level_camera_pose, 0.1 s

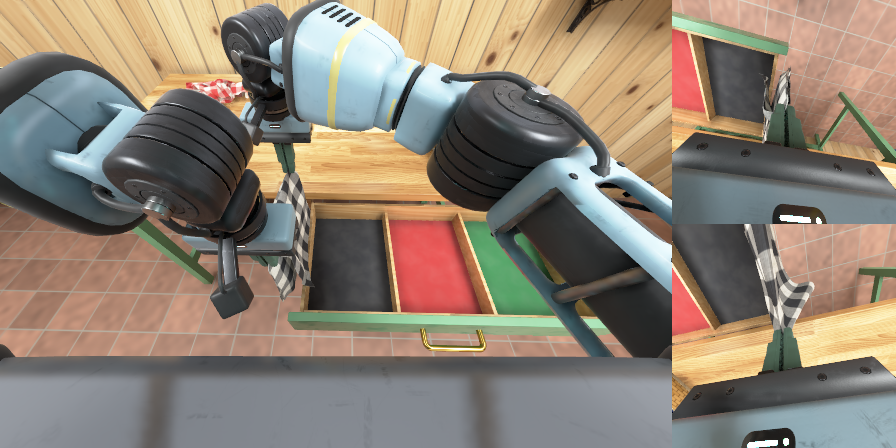R -99 314 368, 0 100 3, -100 0 2, 2. L -104 313 155, 1 99 12, -100 0 2, 3. Base. Head 0 55. Camera 1243, 0 82 57, 100 0 0
R475578342500600503400500502002 L474578289501599512400500502003 B500500500 E500500

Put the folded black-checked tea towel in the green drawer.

R474585342500600503400500502000 L473585289501599512400500502000
